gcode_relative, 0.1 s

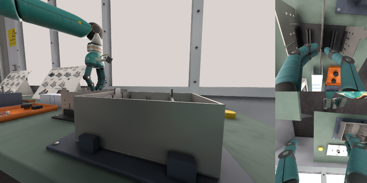R 318 -215 294, 0 0 -100, 0 100 0, 126, tips 0 -75 146, 12 74 147, -12 74 147. L 552 281 103, -1 1 -100, -99 12 1, 15, tips 0 17 145, 12 -16 146, -12 -16 146. Base. Head 11 4. Camera 184 18 116, 98 19 -8, 19 -98 0

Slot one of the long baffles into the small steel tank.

T2 G91 G1 X0.1 Y0.1 Z-4.1 A0.0 B0.2 C-0.2 S15.5
